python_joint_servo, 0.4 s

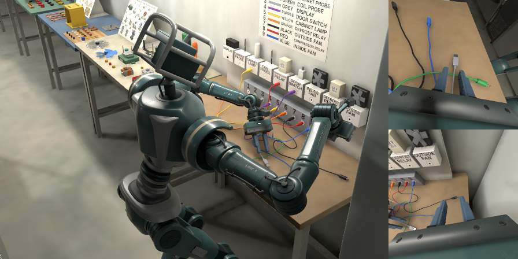R joints 100 88 -78 117 -93 67 19, 476 -379 249, 69 15 -71, 22 -98 0, 30. L joints 74 26 -87 95 -71 55 -52, 405 -63 41, -23 -67 -71, -95 33 0, 25. Torso joints 328. Base. Camera -543 -1132 1021, 43 73 -53, 85 -52 -4
right.servo_j([1.741, 1.529, -1.354, 2.036, -1.631, 1.171, 0.329])
right.gripper.move(0.030)
left.servo_j([1.296, 0.459, -1.515, 1.663, -1.234, 0.963, -0.902])
left.gripper.move(0.025)
torso.move(0.328)
base.move(0.000, 0.000, 0.000)

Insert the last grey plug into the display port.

left.servo_j([1.296, 0.446, -1.537, 1.690, -1.281, 0.911, -0.825])
left.gripper.move(0.028)
